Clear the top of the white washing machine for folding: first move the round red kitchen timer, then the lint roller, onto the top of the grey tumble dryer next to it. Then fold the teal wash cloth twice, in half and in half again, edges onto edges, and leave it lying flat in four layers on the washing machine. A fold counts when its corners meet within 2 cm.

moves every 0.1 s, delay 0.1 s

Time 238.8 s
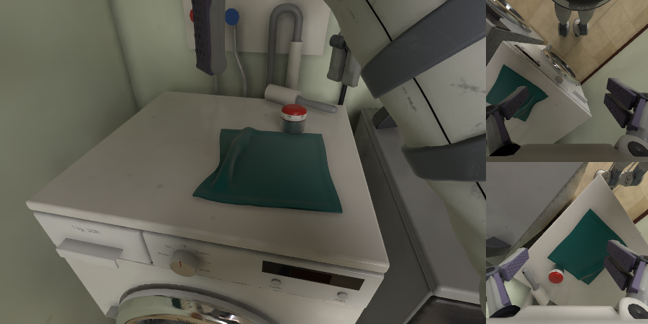C536 R548531348500600500417500445120e511488294 L481513282500600500416500445120e438481237

hold
R500501500
R501504500498501499500
R501510501494502498500e505501505
R502517501491502497500e509500508
R502523502489503496500e511501511
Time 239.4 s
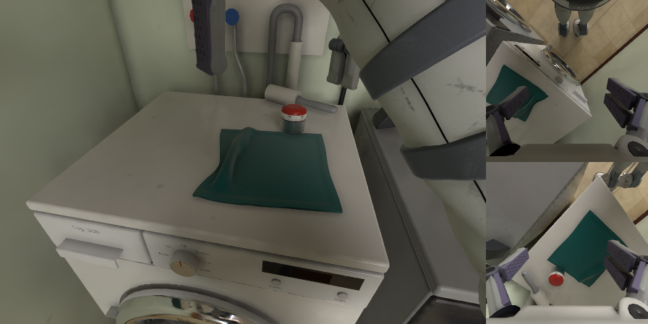C536 R548533349501600496416499446120e512489295 L481513282500600500416500445120e438481237

R502528503487503495500e513503514
R501532505486502494500e516504516
R499533507487501492500e518505517
R496533510490501492500e520505517
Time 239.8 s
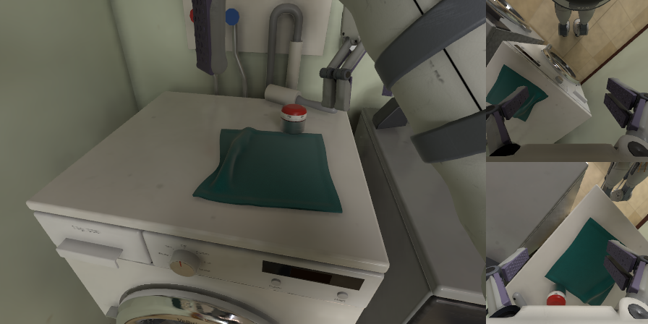C536 R549544350508597478414495450120e517490301 L481513282500600500416500445120e438481237

R493532514493500492500e522507518
R489529519497499493500e524507517
R485526524502499494500e524508516
R481520528508500497500e524506514
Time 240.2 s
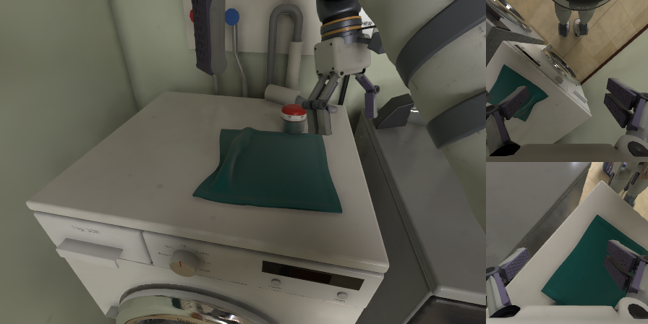C536 R546557355519592467413500450120e526493308 L481513282500600500416500445120e438481237

R478514532512502500500e527506512
R476506536515504503500e526507511
R477498538517507505500e525508510
R479492538519509508500e524505508
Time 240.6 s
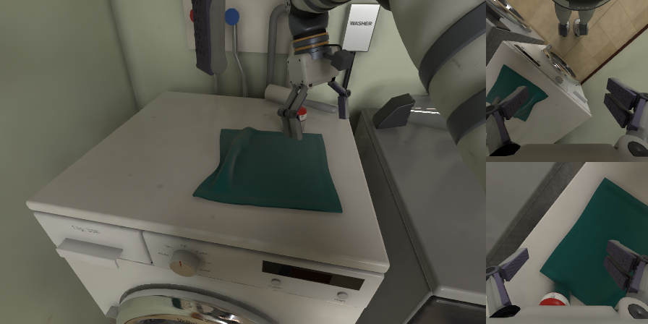C536 R538563368521595479412509453120e536497314 L481513282500600500416500445120e438481237

R483487537519511509500e524505506
R488483534518512510500e523503504
R493482530515513510500e519504503
R496482526513512510500e516503502
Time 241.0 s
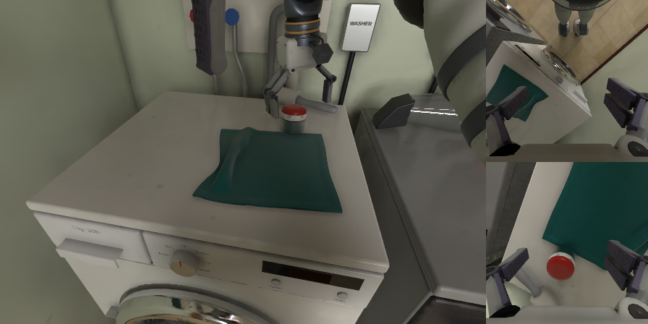C536 R531558383509600501405509470120e545500318 L481513282500600500416500445120e438481237

R499484521510510508500e514504501
R501488515508507506500e511501501
R501492509505504504500e507499500
R500497504
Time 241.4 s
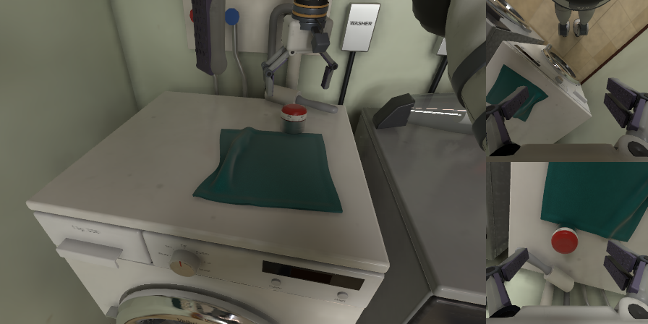C536 R530552392499599515401501485120e550502319 L481513282500600500416500445120e438481237

hold
R500500500500500500500
hold
R500500500
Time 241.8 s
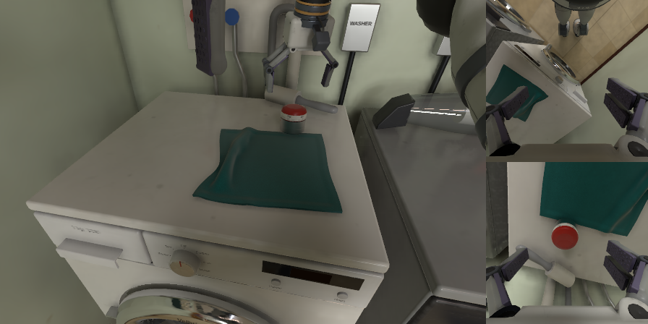C536 R530551393498599517401500487120e551502319 L481513282500600500416500445120e438481237

R500505500500500500468
R500515501
R501524502
R501529502
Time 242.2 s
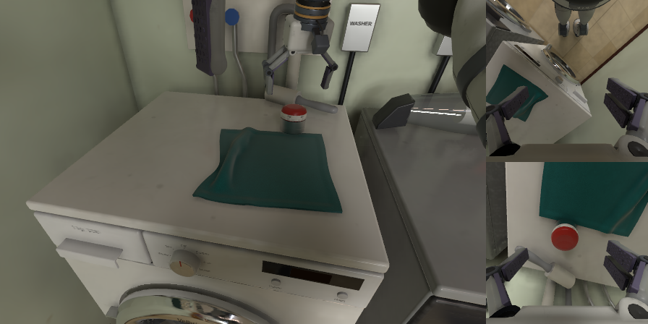C536 R530552393498598517401500487120e551502319 L481513282500600500416500445120e438481237

R501531502
R501530502501501500500
R501528502
R501523502
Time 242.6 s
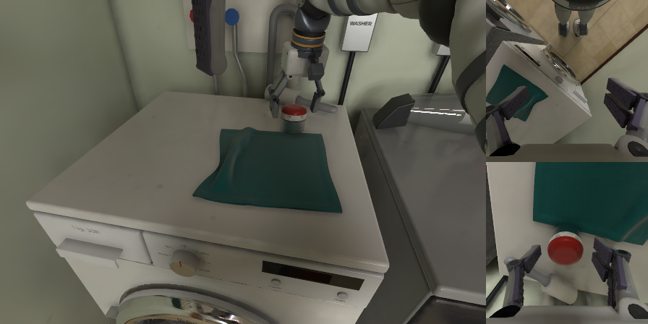C536 R530566394498599517401500487088e553505320 L481513282500600500416500445120e438481237

R501516501
hold
R500502500
hold
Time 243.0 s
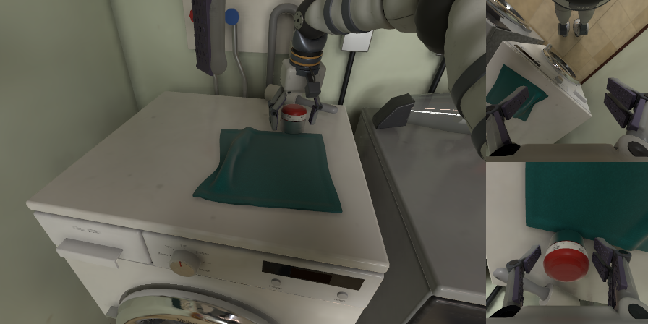C536 R531573394498598517401500488088e554507321 L481513282500600500416500445120e438481237

hold
R500500500500500500466
hold
hold
hold
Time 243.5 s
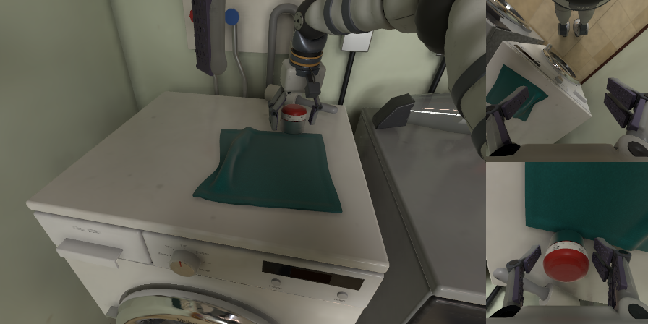C536 R531573394498598518401500488084e554507321 L481513282500600500416500445120e438481237

hold
hold
hold
R500500500500500500493
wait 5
R502486498
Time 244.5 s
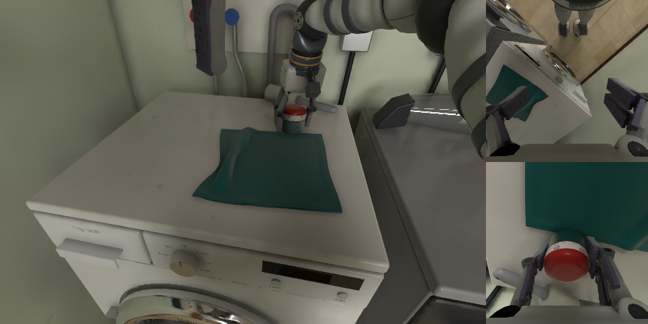C536 R531573394498598517401500488061e554507321 L481513282500600500416500445120e438481237

R507473495
R517467485500501500500
R527473475500502500500e534475480
R530483470499502500500e540479477
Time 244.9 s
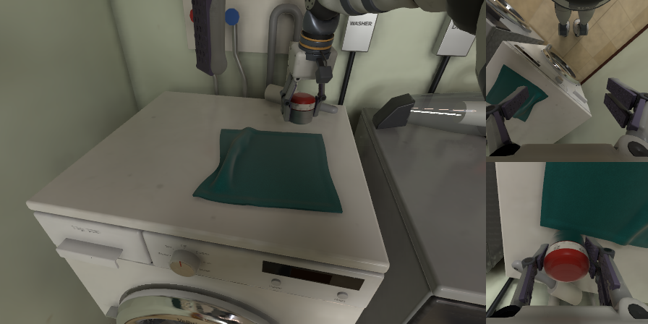C536 R534565392498598518401500488061e557501318 L481513282500600500416500445120e438481237

R529495469498502500500e553502483
R528501469e568535491
R534500468499502500500e573559493
R542498468500504500500e562565489
